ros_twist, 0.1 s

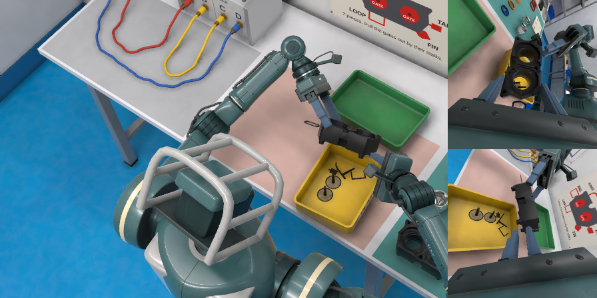R 450 -160 150, 49 69 -54, 70 6 71, 16. L 517 -7 137, -43 -75 -50, -70 -7 71, 73. Base. Camera -365 -492 1594, 39 39 -83, 54 -83 -14

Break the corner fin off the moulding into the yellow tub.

right_twist: {linear: {x: 0.034, y: 0.053, z: -0.048}, angular: {x: 0.04, y: -0.02, z: -0.04}}
right_gripper: {position: 0.016}
left_twist: {linear: {x: 0.000, y: 0.002, z: -0.004}, angular: {x: 0.00, y: 0.00, z: 0.00}}
left_gripper: {position: 0.064}
cmd_vel: {linear: {x: 0.000, y: 0.000}, angular: {z: 0.00}}
